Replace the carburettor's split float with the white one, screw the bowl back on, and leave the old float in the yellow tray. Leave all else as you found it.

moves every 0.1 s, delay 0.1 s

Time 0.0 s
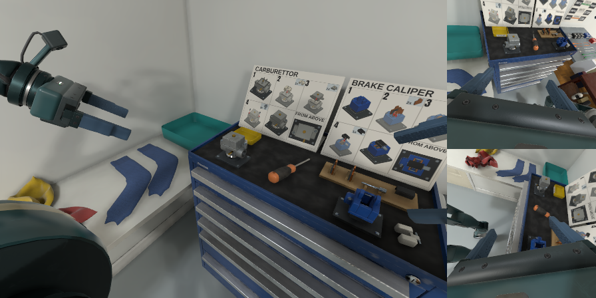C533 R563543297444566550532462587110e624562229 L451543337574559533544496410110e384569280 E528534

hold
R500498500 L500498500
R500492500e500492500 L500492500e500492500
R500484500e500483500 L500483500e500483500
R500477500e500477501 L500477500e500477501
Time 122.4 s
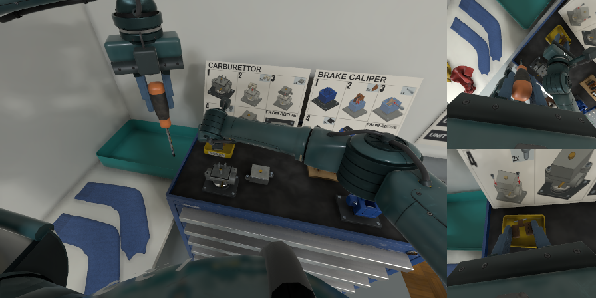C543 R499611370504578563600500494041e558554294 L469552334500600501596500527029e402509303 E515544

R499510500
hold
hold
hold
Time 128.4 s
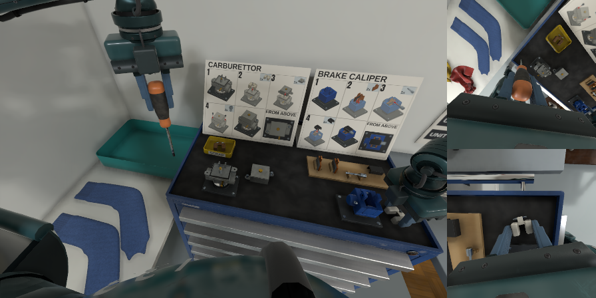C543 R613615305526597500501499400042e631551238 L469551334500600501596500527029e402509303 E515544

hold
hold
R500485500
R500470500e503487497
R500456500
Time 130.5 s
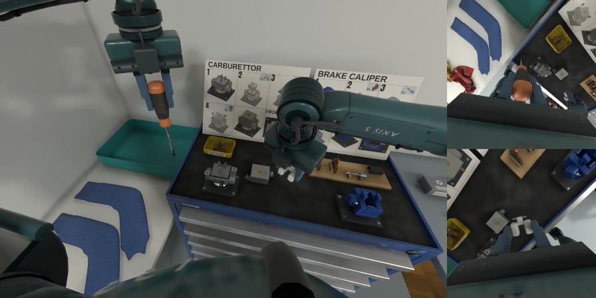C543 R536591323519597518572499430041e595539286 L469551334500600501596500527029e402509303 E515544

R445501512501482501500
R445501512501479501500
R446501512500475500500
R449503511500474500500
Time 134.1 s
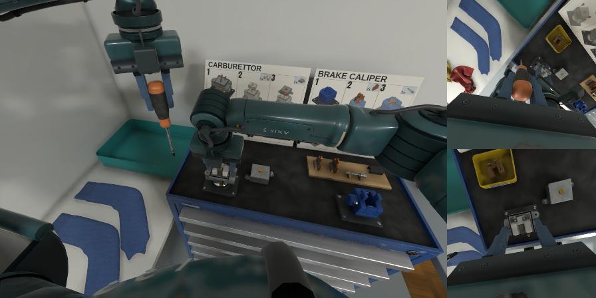C543 R500594331505596526598500479054e569540294 L469551334500600501596500527029e402509303 E515544

R518489506507476504500
R522495507509470506500
R522497506510469507500
R521499505510469506500
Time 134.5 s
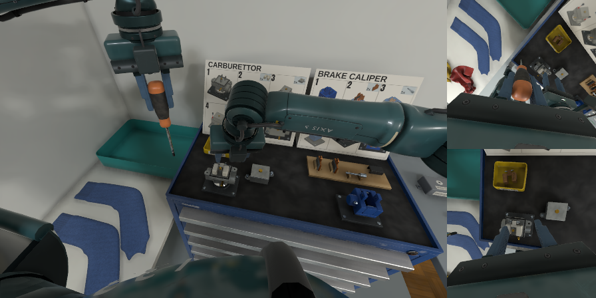C543 R509591334485592536598508520054e588541289 L469551334500600501596500527029e401509303 E515544

R521499505510468506500
R522499505510468506500
R523500505510468506503
R523505504510468506500
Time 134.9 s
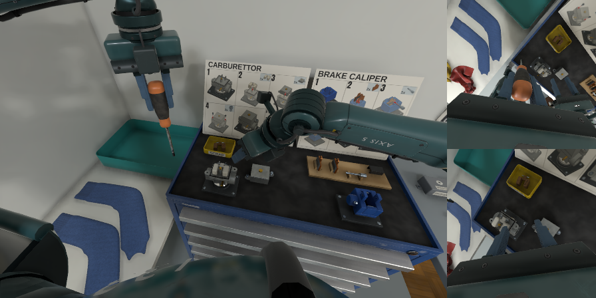C543 R518591336459584536577510563057e605546278 L469551334500600501596500527029e401509303 E515544

R524512504510469507505
R525520504510470507500
R525526503510471506504
R521526502508475504500
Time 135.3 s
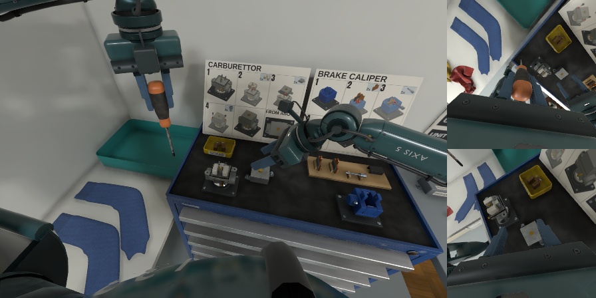C543 R529599337438574524541505591066e614556268 L469551334500600501596500527029e401509303 E515544

R517522501506481503500
R509514501504489502500
hold
R500501500
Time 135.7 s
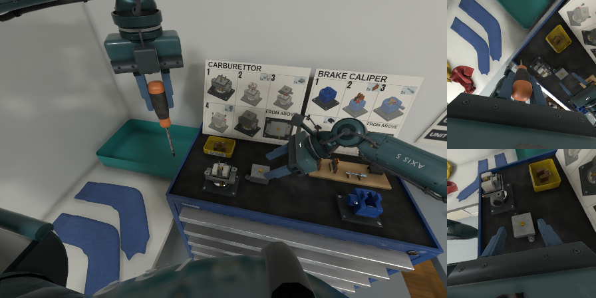C543 R534605337431571517524500597066e613561266 L469551334500600501596500527029e402509303 E515544

hold
hold
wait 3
R495506501
R489513503
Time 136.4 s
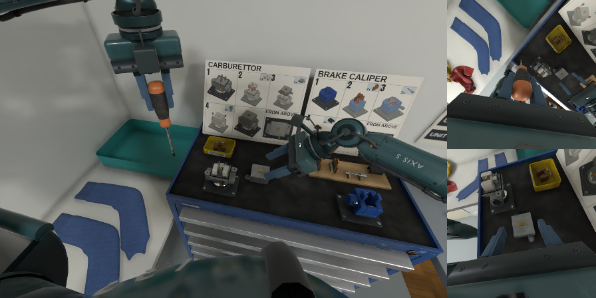C543 R533606338432571517524500597066e613561267 L469551334500600501596500527029e402509303 E515544

R489517503
R493517503
R496515502
R497513500
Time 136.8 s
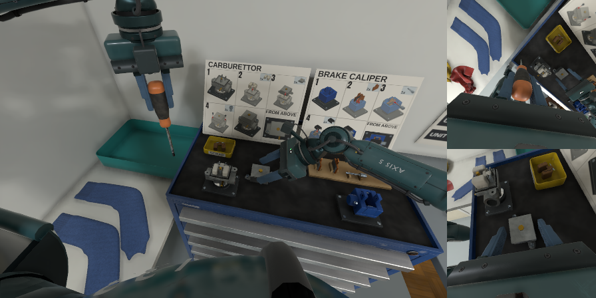C543 R529613339432571517524500597066e610565269 L469551334500600501596500527029e402509303 E515544

R498507500
hold
R500500500
R500500500500500500460
R500500500500500500460
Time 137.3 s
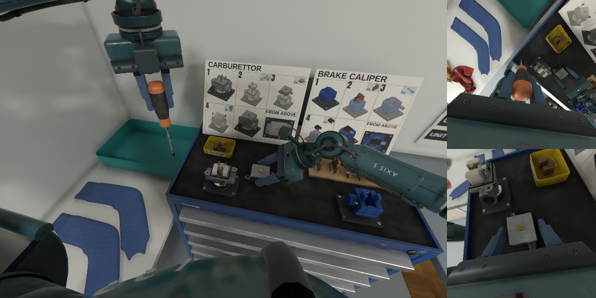C543 R529615339432571517524500597066e609566269 L469551334500600501596500527029e402509303 E515544

R500500500500500500460
R500500500500500500460
R500500500500500500490
R500500500500500500490
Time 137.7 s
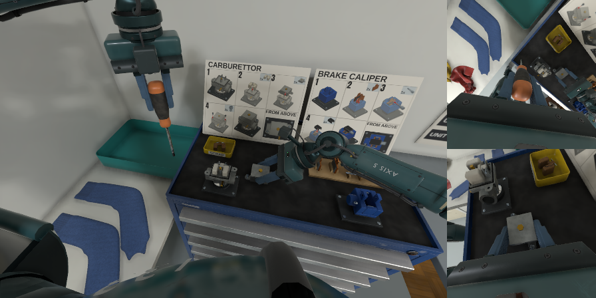C543 R529615339432571517524500597050e609566269 L469551334500600501596500527029e402509303 E515544

R500500500500500500490
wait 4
R500484500
R500467499
R499452499e507474505
R495447498
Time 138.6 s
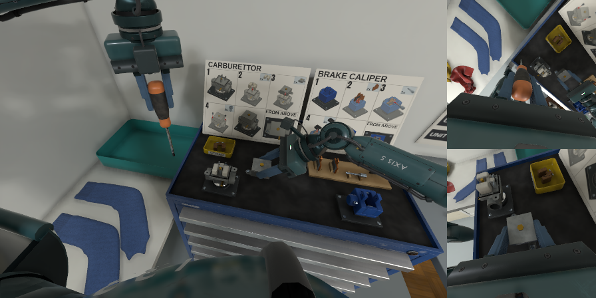C543 R528603338432571517524500597050e611560269 L469551334500600501596500527029e402509303 E515544

R480454495
R462467491500499500500
R449483488
R446495487
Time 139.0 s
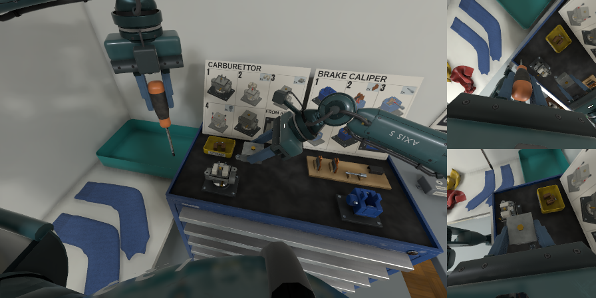C543 R514588335432571516523500597050e607552276 L469551334500600501596500527029e402509303 E515544

R453506489
R465513492
R482518495
R495519498
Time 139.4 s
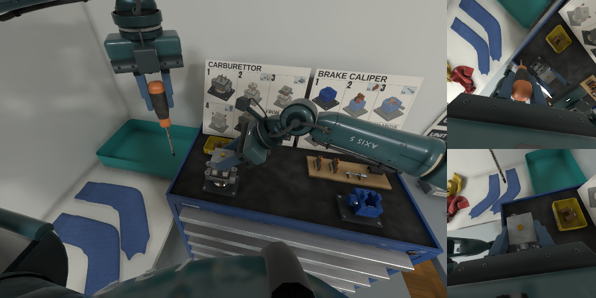C543 R499593332432571516523500597050e599554281 L469551334500600501596500527029e402509303 E515544

R500512500
hold
R500500500
hold
hold
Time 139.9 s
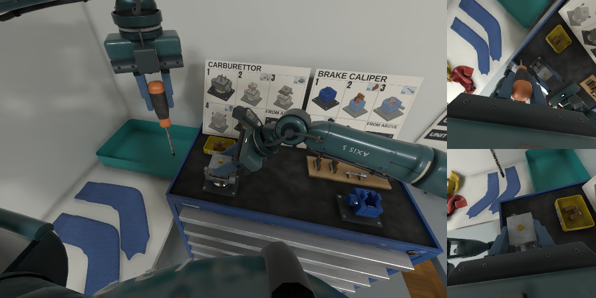C543 R499596332432571517523500597050e599556281 L469551334500600501596500527029e402509303 E515544

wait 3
R500502500
R500504501
R501504501
R501502500
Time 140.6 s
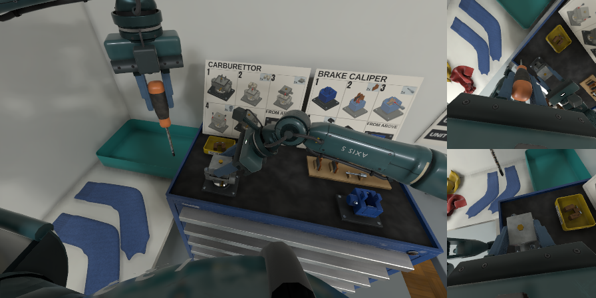C543 R499597332432571516523500597050e599557281 L469551334500600501596500527029e402509303 E515544

R501501500
R500500501
hold
R499500500
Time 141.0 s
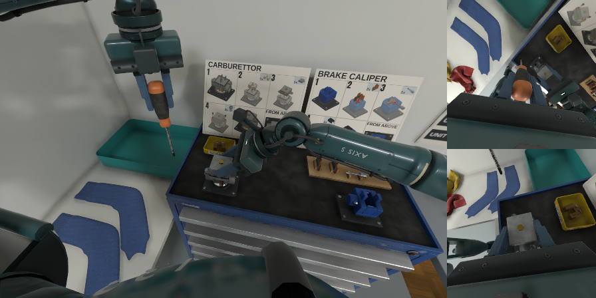C543 R499598332432571516523500597050e599557281 L469551334500600501596500527029e402509303 E515544

R499500500
R499500499
hold
R500500498
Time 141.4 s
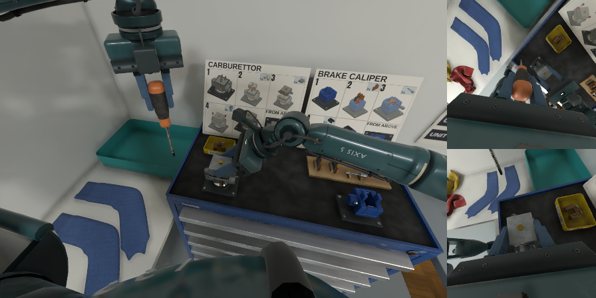C543 R499598332432571517523500597050e598557281 L469551334500600501596500527029e402509303 E515544

hold
R501500499
R502500500
R501500501
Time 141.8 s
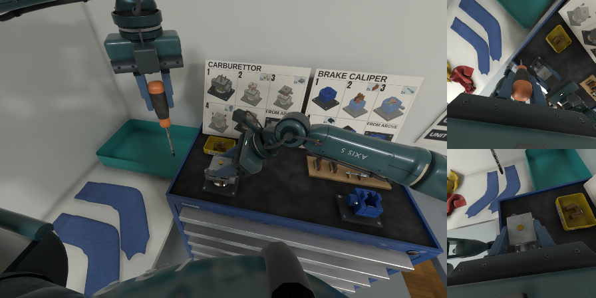C543 R499598332432571517523500597050e599557281 L469551334500600501596500527029e402509303 E515544

hold
R500500501
R499500501
hold
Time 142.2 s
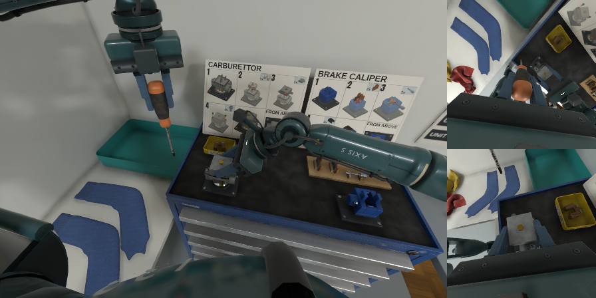C543 R499598332432571517523500597050e599557281 L469551334500600501596500527029e402509303 E515544

hold
hold
R500500499
hold
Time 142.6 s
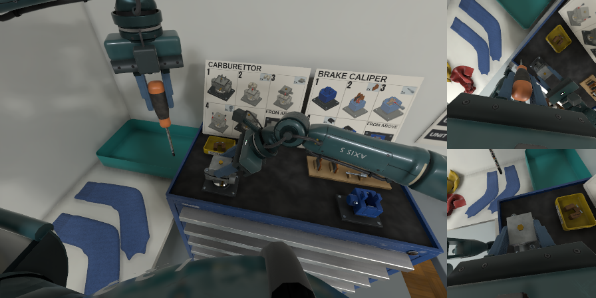C543 R499598332432571517523500597050e598557281 L469551334500600501596500527029e402509303 E515544

R501501500
hold
R501501500500499500500
R500499501
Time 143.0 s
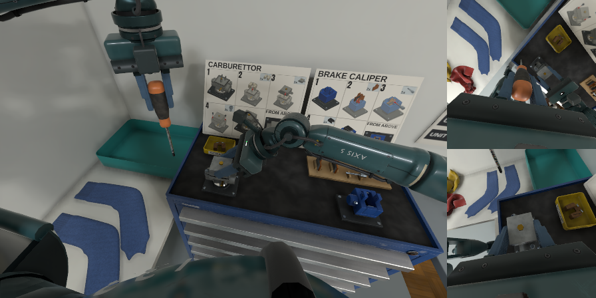C543 R499599332432571516523500597050e599557281 L469551334500600501596500527029e402509303 E515544

hold
R499500501
R499500500
R499500499500501500500
R499500499500502500500
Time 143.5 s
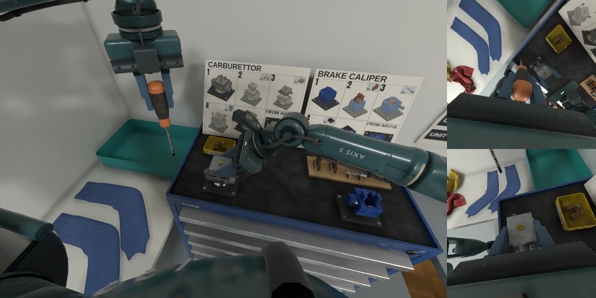C543 R499599332432571516523500597050e598557281 L469551334500600501596500527029e402509303 E515544

R500500499500502500500
R501500499
hold
R501500500
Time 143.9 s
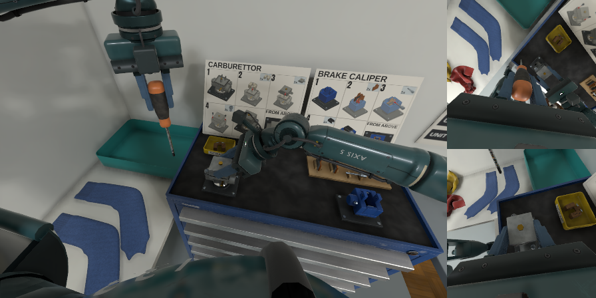C543 R499599332432571518525500597050e599557281 L469551334500600501596500527029e402509303 E515544

R501500500500499500500
hold
R500501500
R500502500
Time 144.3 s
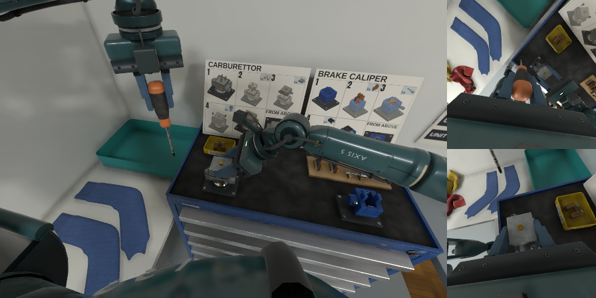C543 R499599332432571517524500597050e599557281 L469551334500600501596500527029e402509303 E515544

R500502500
hold
hold
R500500500500500500516
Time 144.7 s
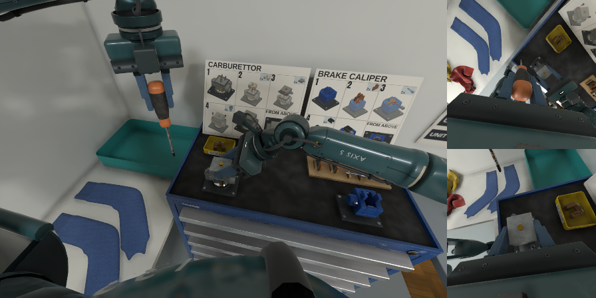C543 R499599332432571517524500597050e599558281 L469551334500600501596500527029e402509303 E515544

hold
hold
hold
hold
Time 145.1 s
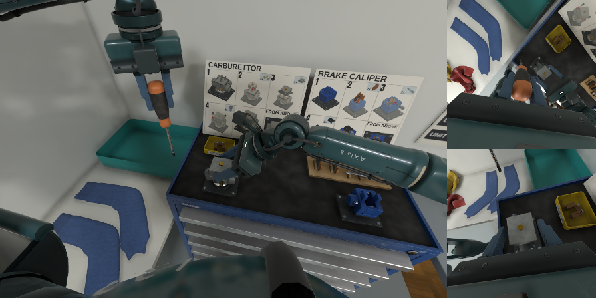C543 R499599332432571517524500597066e599558281 L469551334500600501596500527029e402509303 E515544

hold
R509487498
R520475495500499502500
R535474491502499508500
R545483489503499513500 L502499499
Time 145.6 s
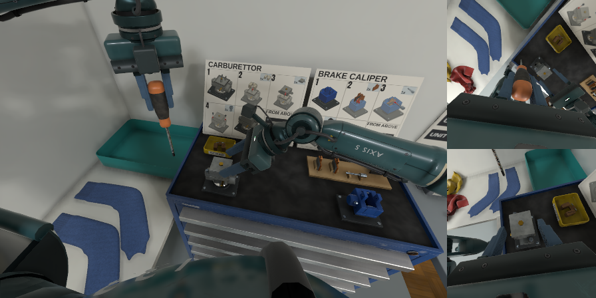C543 R507592330428567517523500597066e607556275 L469551334500600501596500527029e402509303 E515544

R543490490502499512500 L511495498
R532494492502499509500 L518493497500498500500
R517497495501500506500 L514499498500490500500
L508507499500482500500
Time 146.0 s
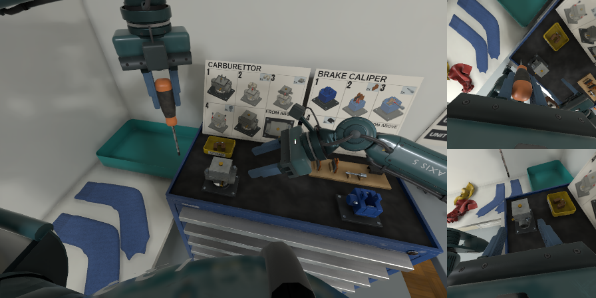C543 R521588326419556519523500597066e617561262 L474550333499600501594500533029e405507305 E515544

L515509497500478499500
L527506495501477499500
L534505494501477500500
L532507494500477500500e527488508
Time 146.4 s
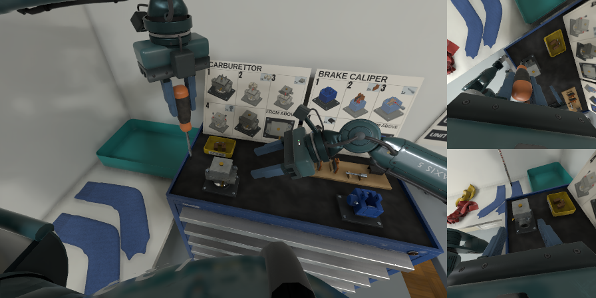C543 R521588326419556519523500597066e617561262 L484553331499600501578500562029e413504308 E515544

L521511496500476499500
L510513498500478499500
L504509499500486500500
hold
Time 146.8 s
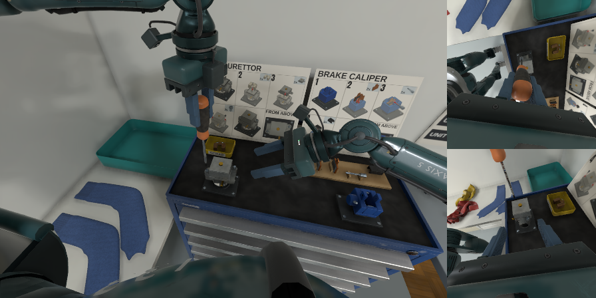C543 R521588326419556519523500597066e617561262 L491558330499600501557500582029e419502309 E515544

L500500500
hold
hold
hold
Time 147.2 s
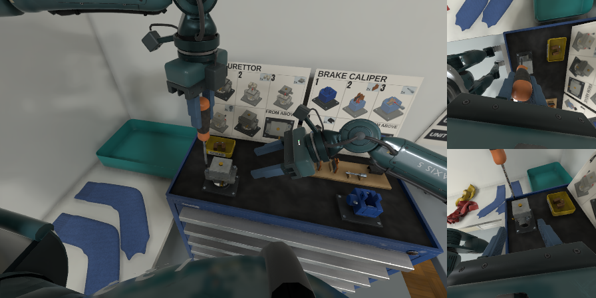C543 R521588326419556519523500597066e617561262 L491558330499600501556500583029e419502309 E515544

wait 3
L500504500
L501508500
L500510500
L500510500500504500500
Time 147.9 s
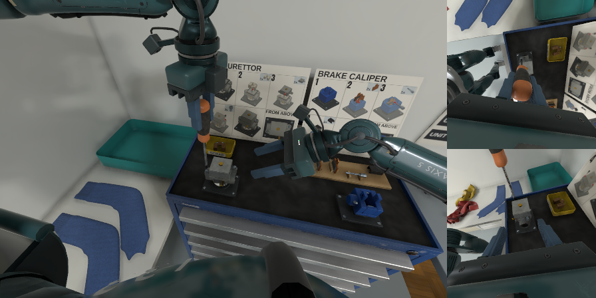C543 R521588326419556519523500597066e617561262 L491560330499600501556500583029e419503310 E515544

L500506500500525500500
L500504500499547500500
L500504500499558500500e496511504
L500504500499560500500e496510503
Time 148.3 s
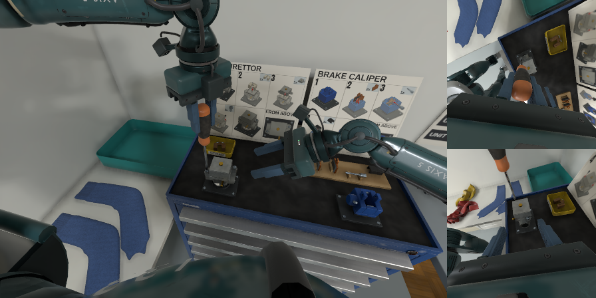C543 R521588326419556519523500597066e617561262 L491561330499600502587500549029e418506312 E515544

L500504500499561500500e496511503
L500504500499561500500
L500504500499561500500
L500504500499561500500
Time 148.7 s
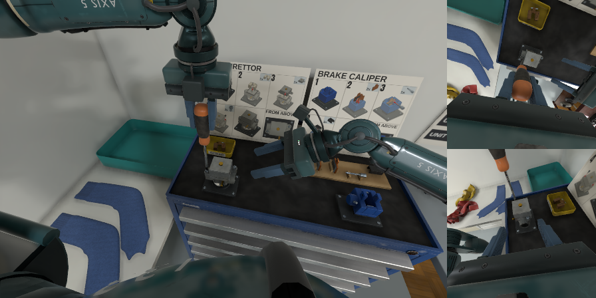C543 R521588326419556519523500597066e617561262 L491561330500600502593500463029e417510313 E515544

L500504500499561500500
L500504501499560500500e498510503
L501503501499560500500e499507502
L501503501499561500500
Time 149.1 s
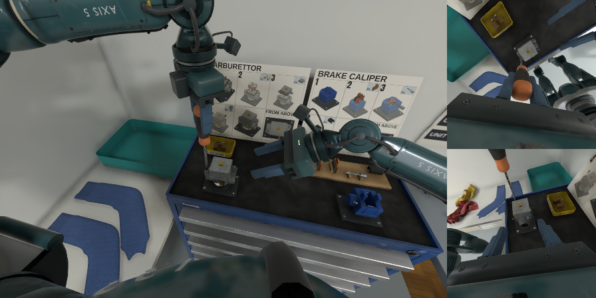C543 R521588326419556519523500597066e617561262 L490562330501600501530500405029e417514314 E515544

L501503500499561500500
L501503500499560500500
L501503500499560500500e501508503
L501503501499561500500
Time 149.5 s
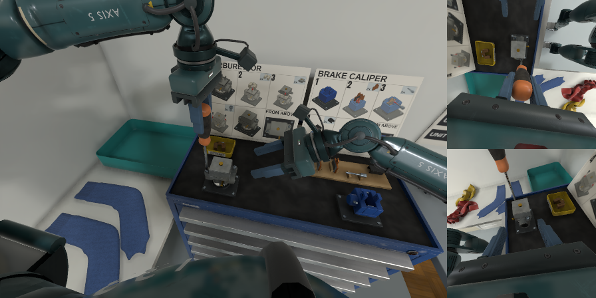C543 R521588326419556519523500597066e617561262 L490562330501600499445500417029e417518316 E515544

L501503501499561500500
L501503500499560500500
L501503500500560500500e502505502
L501503500500561500500
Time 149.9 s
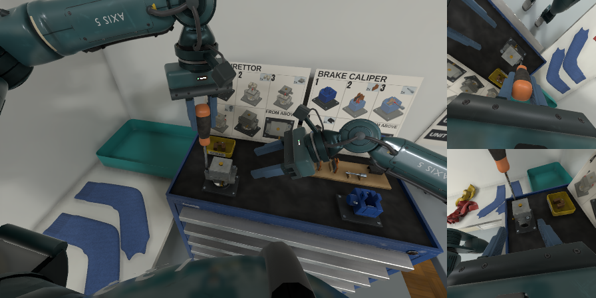C543 R521588326419556519523500597066e617561262 L491562330500600498400500490029e418521317 E515544

L501502500499561500500
L502502500499556501500
L501502500500536500500
L501502500500514499500
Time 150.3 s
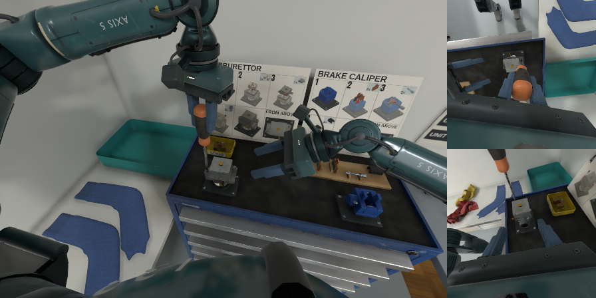C543 R521588326419556519523500597066e617561262 L491562330498600499426500567029e420523318 E515544

hold
hold
L501498500
L501495500500496499500
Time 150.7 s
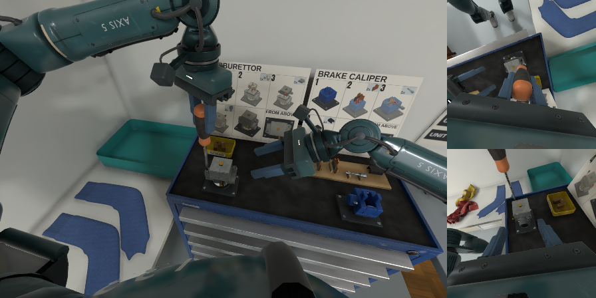C543 R521588326419556519523500597066e617561262 L491562330498600499429500571029e420524318 E515544

L500494500500475499500
L500497500500453499500e497491497
L499499500500443499500
L499500501500441499500
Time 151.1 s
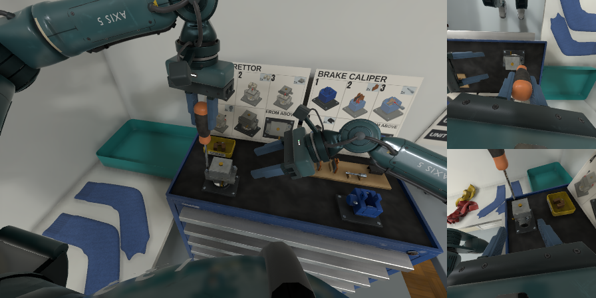C543 R521589326419556519523500597066e617561262 L491560330500600498402501521029e419521317 E515544

L499500500500440499500
L500500500500440500500e497490496
L500500499500440500500
L500499500501440499500
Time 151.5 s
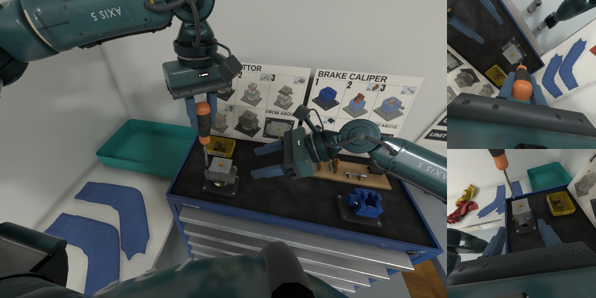C543 R521588326419556519523500597066e617561262 L491560330501600498422500437029e417517316 E515544

L499499500501440499500
L499500500500441499500
L500500499500441499500e498490496
L500500499500440499500
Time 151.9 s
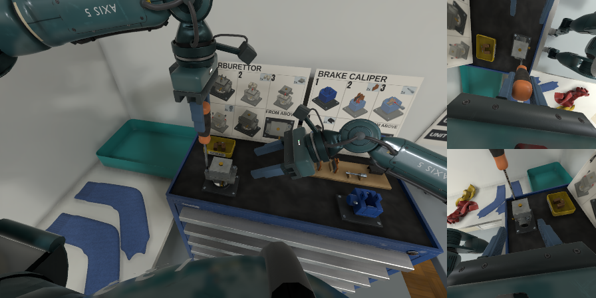C543 R521588326419556519523500597066e617561262 L491560330502600500499500400029e416515314 E515544

L500500499500440500500
L500500500500440500500
L500500500500440499500e501488495
L500499500501440499500
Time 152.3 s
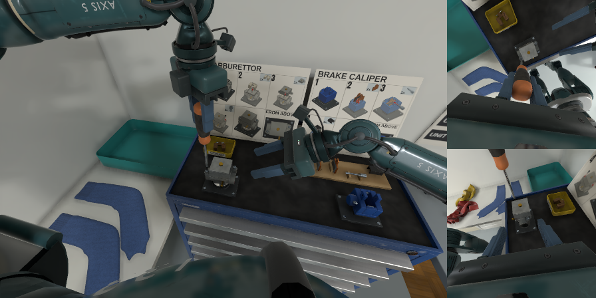C543 R521589326419556519523500597066e617561262 L491560330502600501578499437029e416510313 E515544

L500499499501440500500
L500500499500440500500
L500500500500440499500e503489496
L500500501501440499500
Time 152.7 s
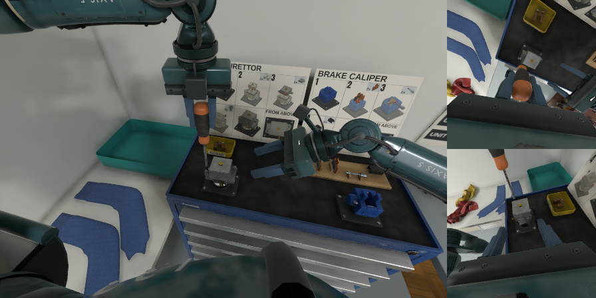C543 R521588326419556519523500597066e617561262 L491560330500600502598500521029e417506311 E515544

L500501500500440499500
L500503500500444500500
L501505501500465500500e503493498
L501505500500491500500
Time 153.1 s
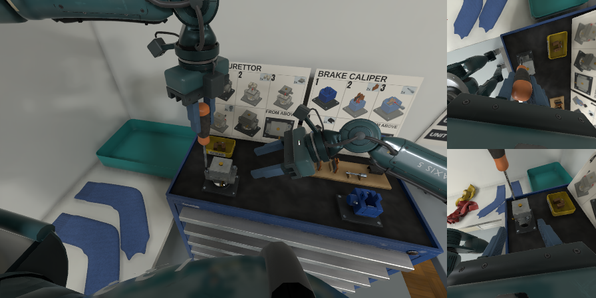C543 R521588326419556519523500597066e617561262 L491561330499600501558500581029e419502310 E515544

L500505499500523500500
L499505500499547500500
L499504500499558500500
R500500501 L500504500499561500500e496512504
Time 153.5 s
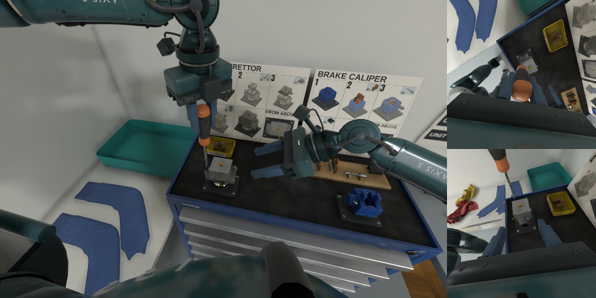C543 R521589326419556519523500597066e617561262 L491562330500600502592500540029e418506311 E515544

L500504500499562501500e497510503
L500504500499561500500e496513504
L499504500499561500500e496513504
L500504500499561500500e497512504
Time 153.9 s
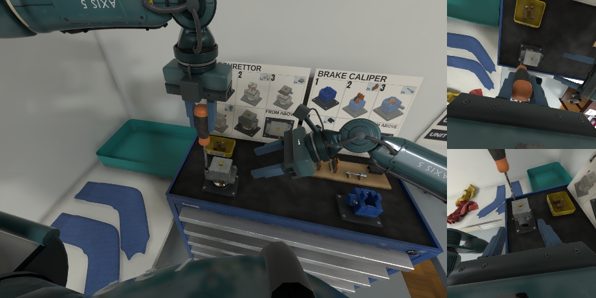C543 R521588327419556519523500597066e617561262 L491562330501600502588500453029e417510312 E515544

L500504500499561500500e498512504
L500503500499561500500e498513504
L500503501499561500500
L500503501499561500500
